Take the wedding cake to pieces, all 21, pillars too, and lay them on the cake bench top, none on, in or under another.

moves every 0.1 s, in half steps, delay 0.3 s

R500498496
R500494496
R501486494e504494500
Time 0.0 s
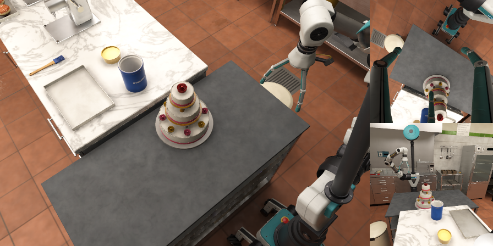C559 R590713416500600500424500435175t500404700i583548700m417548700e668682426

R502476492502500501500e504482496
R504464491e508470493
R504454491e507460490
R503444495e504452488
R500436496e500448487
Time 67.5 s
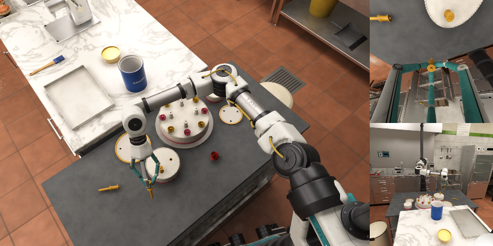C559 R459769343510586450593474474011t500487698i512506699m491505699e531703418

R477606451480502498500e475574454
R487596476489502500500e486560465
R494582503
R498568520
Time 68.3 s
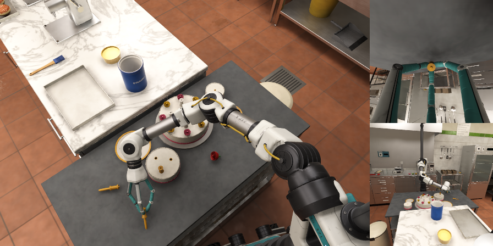C559 R450802327511571430591465480012t500486699i512506699m492505698e523726406

hold
Ri490493495m508495498
hold
hold
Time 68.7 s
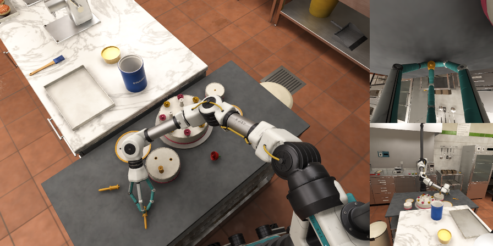C559 R450808329511570430592465480014t500486699i512507699m490506698e523729404

R503498500t500504499i495496498m504497499
R504494501t500499500i500499500m500500501
R504490501i501500500m499501500
R504484501t500498500i501500500m498501500
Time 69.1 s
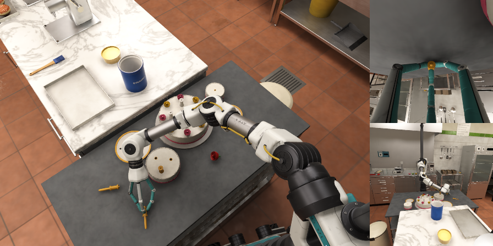C559 R450808329511570430592465480013t500486699i512507699m490506698e523729404

R504464501503500500500t500498500i502501500m497502500
R507442507507500501500t500497500i502501500m497502500
R518426528520502502500t500492500i508504500m492505501
R530420550533504503500t500487500i512506500m488507501
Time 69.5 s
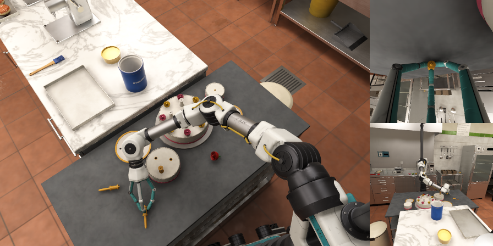C559 R450807330511571430592465479017t500484699i513508699m489506698e523728405

R537420565543504504500t500487500i512507500m487508501
R539424572545504504500i508505500m491505501
R540430574547504506500
R540432574548504504500m498501500
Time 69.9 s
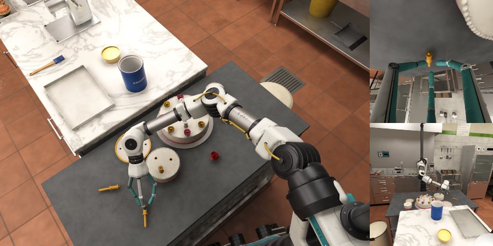C559 R452798335510577437592469475036t500474699i521512700m480511699e526719411

R542432572548504504500
R540436571548504504500
R539454572548504504500
R540474571547504503500
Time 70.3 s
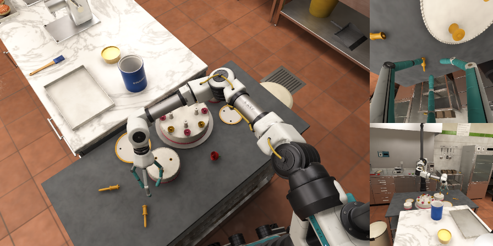C559 R458787349505592460592480466054t500466699i529517700m471516700e531704418

R536502561540504502500
R530520544528502502500
R518522525518502501500
hold
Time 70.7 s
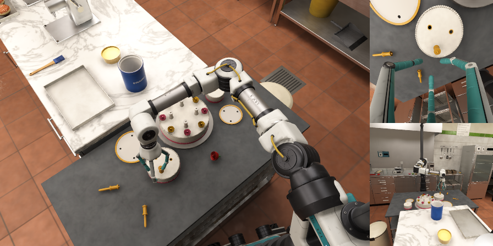C559 R464779364502599487591493459055t500466699i529517700m471517699e536696421

R504502501503500500500
hold
hold
hold
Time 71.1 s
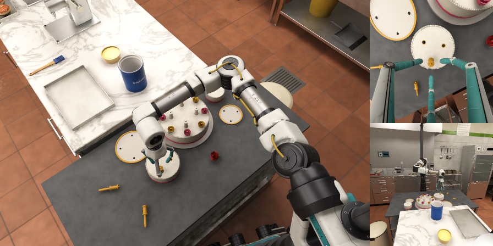C559 R468782371501600500590499457055t500466699i529517700m471517699e537695422

R498516496t500505500i495497500m505497500
R497536494t500511500i490494500m510495500
R497546494t500512500i490494500m510494500
R498540496t500512500i490494500m510494500
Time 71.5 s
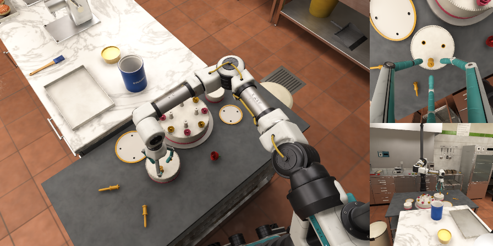C559 R468782371501600500591499458055t500466699i529517700m471517699e537694422

R500528497t500512500i489494500m510494500
R503518497t500502499i497498499m503498499
R503510497t500507498i490494497m510494497
R503502497503500500500t500512496i484491493m515491494
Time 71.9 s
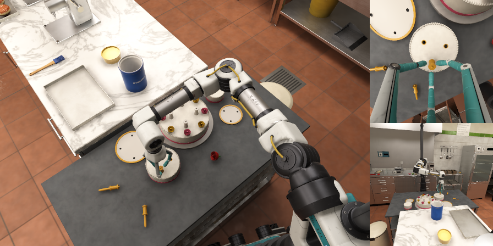C559 R467789371501600500591499458027t500481699i518510700m482510700e535697421

R503496494517500499500t500515495i480488492m519489493
R502492489532500498500m518491493
R501488484545500496500t500508497i487492495m511495495
R500482486545500496500t500509497i486492495m512495495
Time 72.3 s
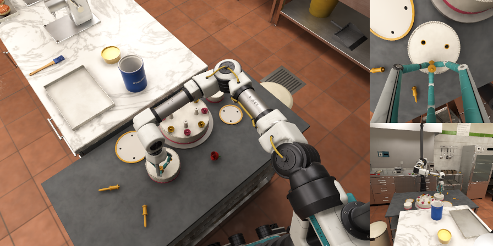C559 R467792371501600500591499458011t500489698i512507699m490505698e535698421

R503470494520500499500t500511496i483490493m514494494
R503458503489500503500t500512495i481489491m516492494
R505446510468500505500t500513495i479488490m516492494
R505434510462500505500
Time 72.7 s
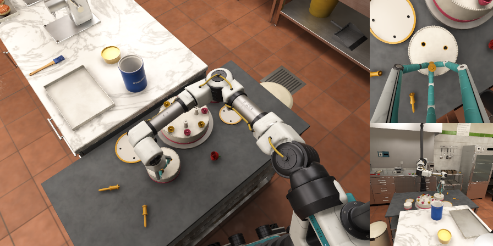C559 R467791371503598521591506459011t500489698i512507699m490505698e527706415

R502430507469500504500
R503432503479500502500
R503450500489500500500t500509497i484489493m514495495
R503472497494500500500t500507498i487490494m512497496
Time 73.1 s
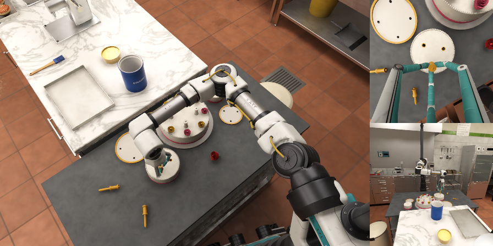C559 R467784371501599510591503458010t500489698i512507699m491505698e532699419

R503490497
Rm511496496
Ri485492494
hold
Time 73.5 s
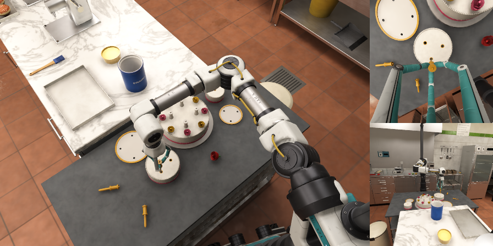C559 R467775370500600501591500458011t500489698i512507699m490505698e537694422

R494494489493500499500t500506498i487494495m508497497
R476488470483498498500t500505499i489494496m507497498
R457488449472498498500t500504499i490495496m506498498
R443494435463496495500t500503499i491495496
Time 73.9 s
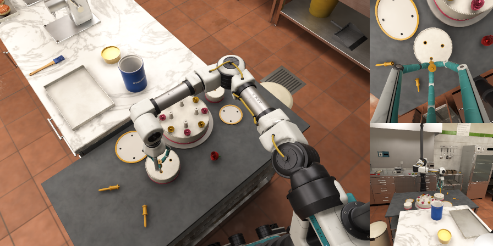C559 R467775370500600500591500458011t500489698i512507699m491506698e537694422

R436508428457496496500m505499499
R433526428455496496500t500503499
R434540430453496497500t500504499
R437550430453496497500i490495497m507498498
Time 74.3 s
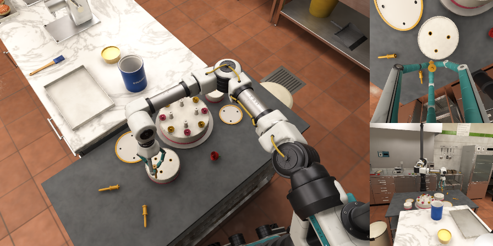C559 R461774363502599487591492460012t500488698i512507699m490506698e533698420

R437554430456496497500t500505498i489494496m508497497e455568452
R437558430456498497500
R436558428456498497500
R437560430456498497500
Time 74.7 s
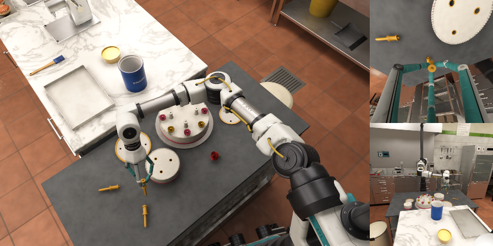C559 R450779349506592461592479466012t500488698i512507699m490506698e525708414

R449564444463498498500
R469572466476498499500t500503499i491496496m506498498
R487574490487500502500t500502500i492496497m505499499
R496570513i492497497m504499499
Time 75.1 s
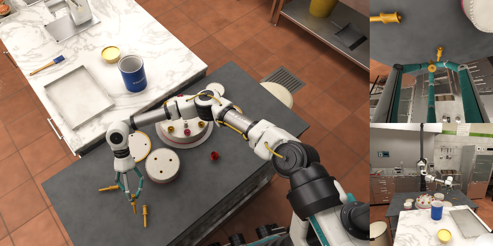C559 R439789335510578439591468475012t500489698i512507699m490506698e516721402

R498560523
R501550523
R503538517
hold
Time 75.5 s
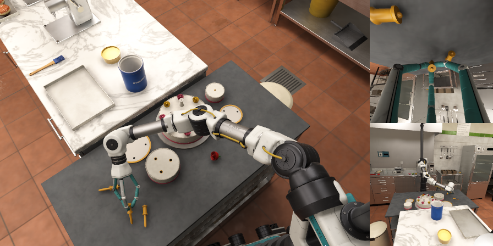C559 R434801331511571430592465480012t500488699i512507699m490506698e513730394

hold
R503502500t500506498i491494497m508498499
Rt500507497i490493496m509497498
hold
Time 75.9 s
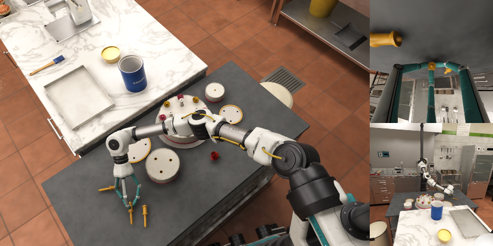C559 R434808334511570430592465480015t500487699i512508699m488506698e512733391

Rt500505499i492494497m507498499
R503494500t500501500i497498499m502499500
R503492500t500499500i500501500m499500500
R503488500t500499500i501501500
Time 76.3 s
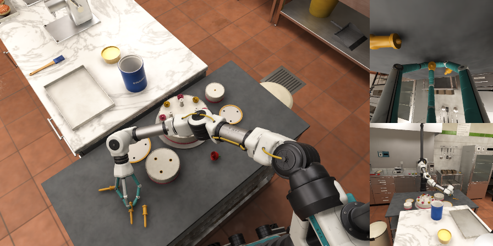C559 R434808334511570430592465479014t500487699i513508699m488507698e512733391

R503480500t500498500i502501500m498501501
R504462504t500497500i502501500m497502501
R509444514504502498500t500494500i505502500m494504501
R523432543510508498500t500489500i509504499m490507500
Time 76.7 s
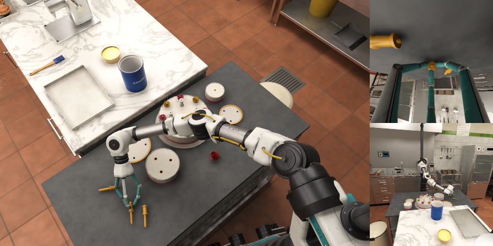C559 R434808335511571430592466479017t500486699i514510700m488506698e512733391

R538430577520514497500t500485500i513506499m486509500
R553434602524518495500i510505500m490506500
R559438613527518495500t500494500
R557442614527518495500
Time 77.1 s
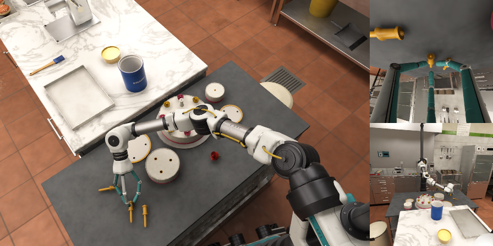C559 R435801337510572432591466477032t500478699i519512700m481511699e514729396

R554442614527520495500
R554442617527520495500m500500501
R553440619528520496500
R554444617530520495500
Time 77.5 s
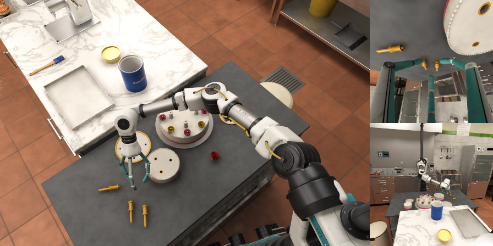C559 R443791356505582442587468462054t500466699i529517700m471517699e526715412

R556450616530520495500
R554454614528520494500
R556456616528520494500
R556462619530520495500
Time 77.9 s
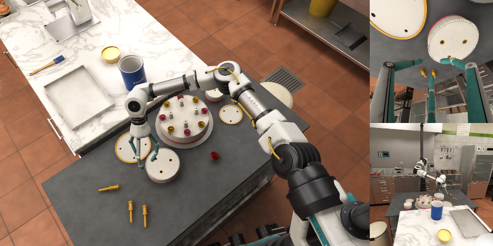C559 R451782378500590456581474447054t500466699i529517700m471517700e537698422

R557470620530520495500
R560480623530520495500
R559488624528520496500
R557492626528520496500
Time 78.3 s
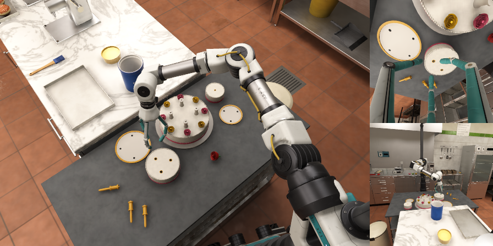C559 R460776399499596472573482434054t500466699i529517700m471517700e546682425

R555496620528520496500
R545504598523516497500
R533510570517512497500
R520510538
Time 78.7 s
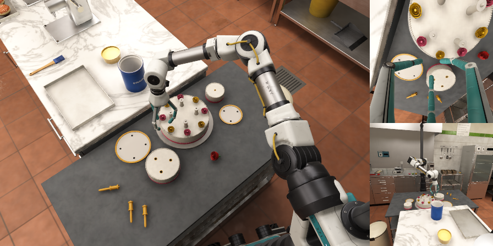C559 R470774421499599488564492424054t500466699i529517700m471517700e553669425

hold
hold
hold
hold
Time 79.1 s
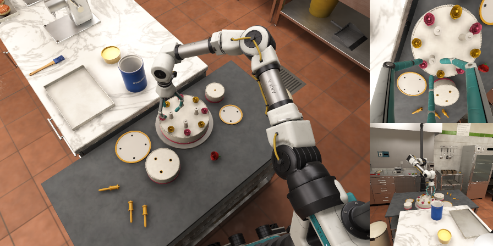C559 R475775436500600499558499418054t500466699i529517700m471517700e556664425

R507514498t500502500i498498500m503498500
R511532500t500508500i493496500m508495500
R511540500t500512500i490494500m511494500
R508536500t500512500i489494500m511494500
R507526498501500501500t500512500i489494500m511494500
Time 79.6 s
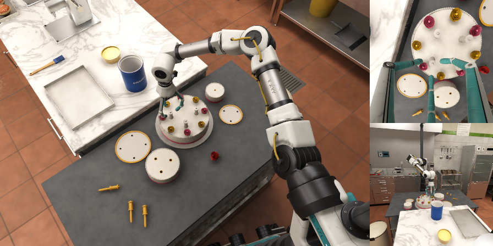C559 R476776437500600500557499418053t500467699i529517700m472516700e556664425

R506516497t500507500i494497500m501499499
Rt500505499i494496498m507496498
R504500498t500510497i487492495m515491495
R504484498t500515495i481489492m522487492
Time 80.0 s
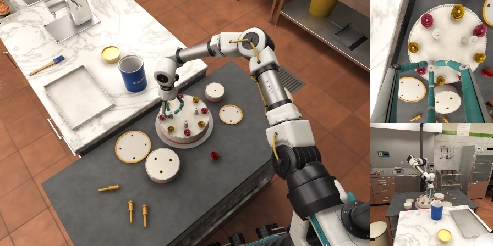C559 R477783437501600500557499418022t500483699i515509700m486509700e555666425

R504466498t500510497i489494496m515491495
R506436497t500510496i489494495m516491493
R506416497t500509497i489495496m514491494e518478498
R504408496
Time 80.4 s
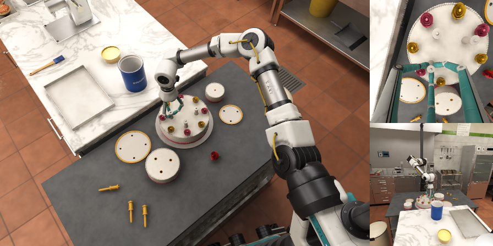C559 R477784437500600500557500418011t500487699i509505698m489506699e555666425

R504416496
R503440497
R503468497
hold
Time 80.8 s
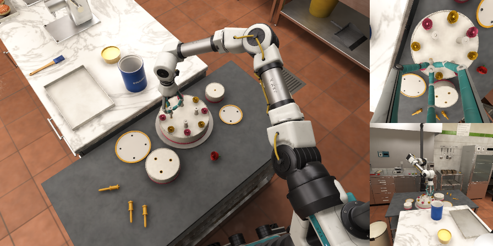C559 R478772437500600500557500418011t500488698i510505698m489507699e558661424

hold
hold
R521474498500504494500t500507497i491496496m512492495
R544454497498506487500t500506498i492497497m510492496
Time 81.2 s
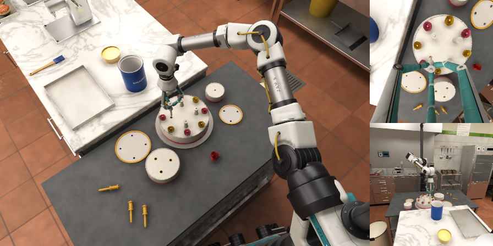C559 R478765437500600500557500418011t500488698i510505698m489507699e560658424

R575436496497510480500t500505499i493497498m509493497
R599436491495512476500t500505499i494498498m508494497
R617448492495514473500
R624466491495514473500t500505499i495498499
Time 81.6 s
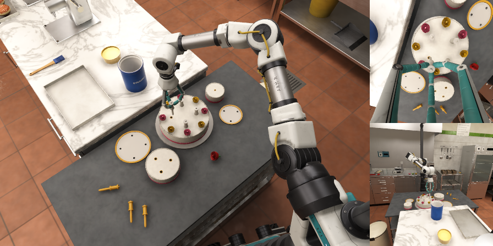C559 R481762437503600500556498417011t500487698i510505698m489506699e561656423

R629482492495514473500t500504499m508494497
R630492493495514473500e537476490
R631500495496514472500i495498498m507495497e535480492
R633508496496514472500
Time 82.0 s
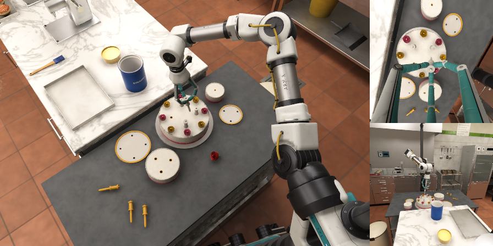C559 R499753435517599497549489413012t500487699i510505698m489506699e568647420

R631520495496514472500
R627532493495514473500i496499499
R622546496495514473500
R619558499495514473500
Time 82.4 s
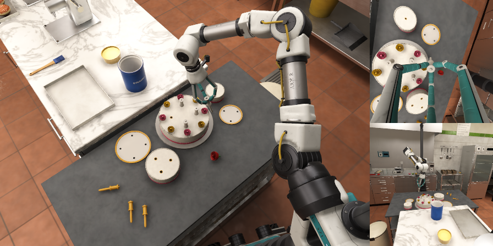C559 R522753434531595493539480410012t500487699i510505699m489506699e575641418

R613570502496514472500i496498498
R609576501496514472500
R608580500498514473500e474550525
R606584498496514475500
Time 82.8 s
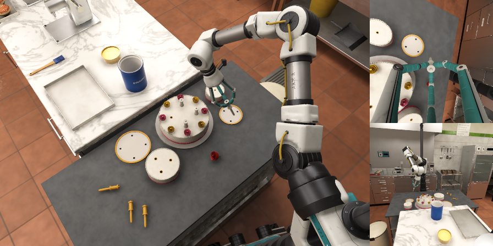C559 R544759433544589487528472408012t500487699i510505699m489506699e578640417

R605586497496514475500
R605586497498512476500
R589588496498510479500
R569588497499508483500
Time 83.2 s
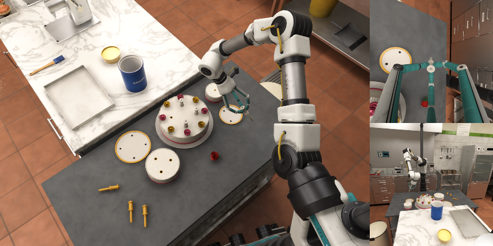C559 R563772433556580480515467407012t500487699i510505698m489506699e574646420

R533586500i495498498m508493496
R502578507
R480570509t500505498
R475562509
